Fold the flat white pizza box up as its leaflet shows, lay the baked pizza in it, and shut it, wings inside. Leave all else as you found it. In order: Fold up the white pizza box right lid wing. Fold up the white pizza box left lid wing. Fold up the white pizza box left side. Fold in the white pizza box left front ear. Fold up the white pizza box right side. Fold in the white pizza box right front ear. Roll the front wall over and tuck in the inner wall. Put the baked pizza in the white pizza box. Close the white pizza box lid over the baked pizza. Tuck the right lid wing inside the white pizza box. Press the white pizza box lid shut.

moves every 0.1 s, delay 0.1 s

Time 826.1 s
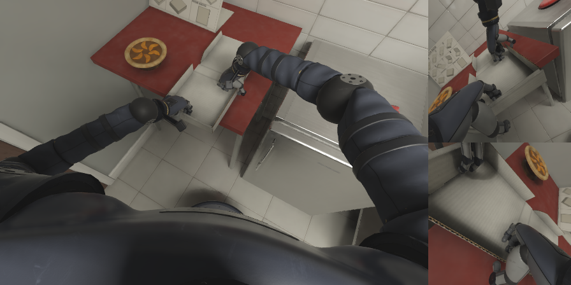C566 R521658375534594494422532554028t516517607i517575604m506544574r490540566l479539560e563576306 L471654342502600505451505413044t515483625i524424625m506424624r490460566l479461559e392604274 E511566

Ri497519507 L501507496502496517500
L508504495503496515500m500512499
R509524498 L514503494501497510500
L519504491499499505500i499514498
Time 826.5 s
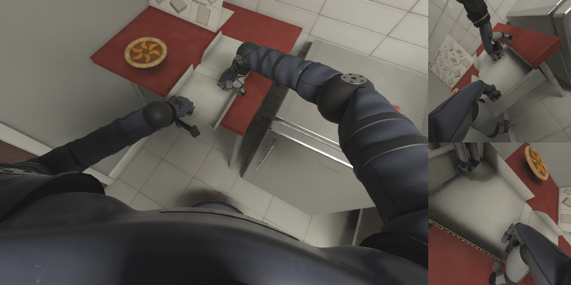C566 R521658374534594494422532554026t516517607i517573604m506544574r490540566l479539560e564576306 L475653341484598511455503411040t515483625i522428625m505428626r490459566l479461559e401610275 E511566

R510524498 L523505489i500511498m501507498
L525507487i500508499m501505498
Re485512496 L523507487i501507499m501503498
L512507487i501506499m500501498
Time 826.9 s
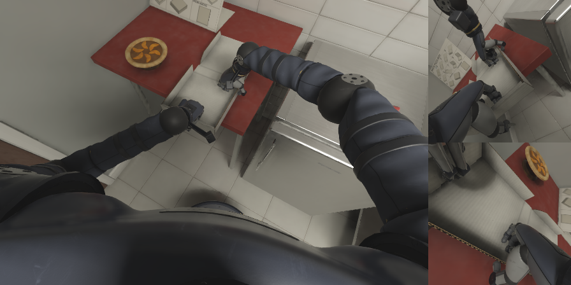C566 R521658375534594494422532554027t516517607i517573604m506544574r490540566l479539560e564576306 L483653337482598512456503410038t515483625i522429625m506430625r490459566l479461559e407614276 E511566

R511524499 L502506489i501505499m500501499
R511525500i496521507e482513495 L497505489m500501499
L496505488i501509498
L496504488m500507498
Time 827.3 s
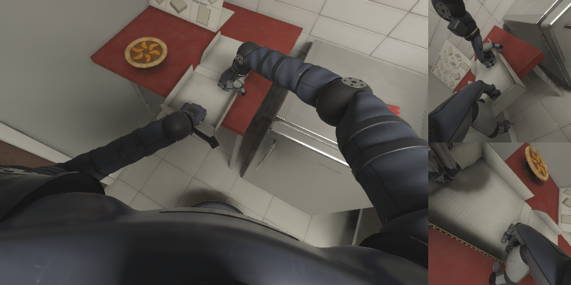C566 R521658375534594494422532553026t516517607i517572604m506544574r490540566l479539560e565578305 L484652333482598512456503410048t515483625i523419626m506420626r490459566l479461559e408615274 E511566

R513526500 L495503488i501516497m500511497
R512526501i495523506 L494503488i500520498m500514497
R513526501 L493503488i499524497m499518496e490496495
Ri494524506 L494504489i498528497m499522496e492496496
